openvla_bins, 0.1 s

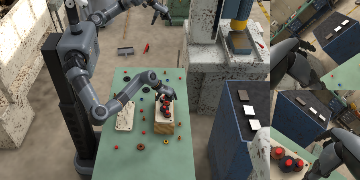R 191 58 1492, 5 71 70, 99 2 -10, 71, tips 17 -13 122, 29 105 124, 6 44 75, -13 40 67. L 168 -416 1536, 5 71 70, -99 -3 10, 71, tips 17 13 122, 29 -105 124, 6 -44 76, -13 -40 69. Base. Camera 1358, -5 -71 -70

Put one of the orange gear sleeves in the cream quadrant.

124 130 132 128 128 128 161 128 132 129 128 122 128 128 128 128 128 128 128 128 131 133 128 129 129 160 128 124 129 127 134 128 128 128 128 128 128 128 128 128 128
